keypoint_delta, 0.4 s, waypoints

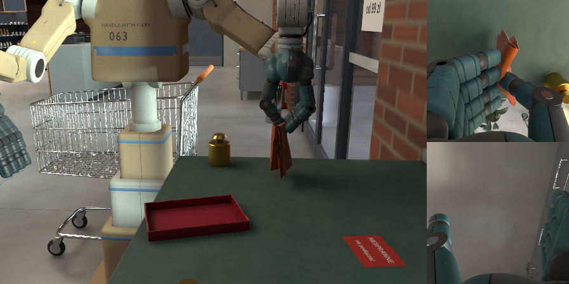R -578 324 963, 0 100 0, 100 0 -9, 156, tips 0 -96 181, 43 93 184, 14 93 184, -14 93 184, -43 93 184. L 185 243 1026, -1 100 0, -99 -1 12, 0, tips 0 16 180, 43 -6 179, 14 -6 179, -14 -6 179, -43 -6 178. Camera 401, 0 28 96, 100 1 0

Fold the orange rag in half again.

R500500500 Lt500488496i500509496m500509496r500509496l500509496
